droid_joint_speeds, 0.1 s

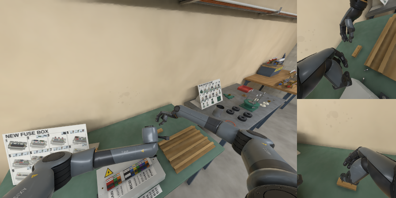R joints 37 57 -46 78 105 -38 3, 649 -239 967, -12 60 -79, 98 19 0, 25, tips 17 25 123, 25 66 125, 6 66 124, -13 40 66. L joints 59 17 -83 93 23 -74 84, 519 -141 967, 0 1 -100, -97 23 1, 5, tips 18 -29 106, 25 -57 106, 6 -44 74, -13 -40 65. Torso joints 792. Base. Head -14 34. Camera 136 -22 1565, 80 -20 -56, -25 -97 0

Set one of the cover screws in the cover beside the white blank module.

[0.04, -0.27, 0.29, -0.53, 0.40, -0.45, -0.52, 0.78, 0.000, 0.000, 0.000, 0.000, 0.000, 0.000, 0.000, 0.000, 0.000, 0.000, 0.000, -0.009, 0.04, -0.36, -0.13, -0.59, 0.00, 0.29, 0.04, 0.94, 0.000, 0.000, 0.000, -0.002, 0.021, -0.008, 0.000, 0.000, 0.000, 0.000, 0.000, 0.000, 0.003, 0.000, 0.000, 0.00, 0.00, 0.00]
